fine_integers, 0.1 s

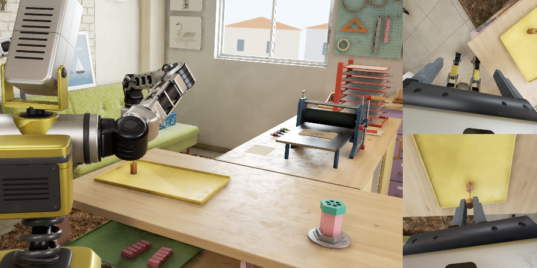R 533 -251 137, 0 0 -100, -88 48 0, 15. L 402 35 296, 0 0 -100, 0 -100 0, 110. Base. Camera -1055 -187 569, 95 -19 -25, -19 -98 4
53320,-25123,13710,-15987,27034,24,1451,40220,3502,29621,31409,27,11,11000,0,0,0

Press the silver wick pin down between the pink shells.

53320,-25122,15010,-15991,27036,17,0,40218,3505,29621,31409,22,18,11000,-1,-1,0
